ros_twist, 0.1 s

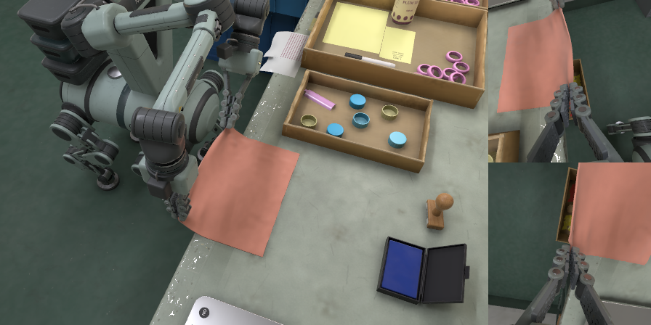R 469 -544 802, 0 0 -100, 100 0 0, 3. L 469 -294 804, 2 -67 -75, -100 -4 0, 2. Camera 724 -878 1500, -21 56 -80, 94 35 0

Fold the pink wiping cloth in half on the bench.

right_twist: {linear: {x: 0.027, y: -0.001, z: 0.036}, angular: {x: -0.01, y: 0.04, z: 0.00}}
right_gripper: {position: 0.000}
left_twist: {linear: {x: 0.028, y: -0.001, z: 0.031}, angular: {x: 0.02, y: 0.06, z: 0.05}}
left_gripper: {position: 0.000}
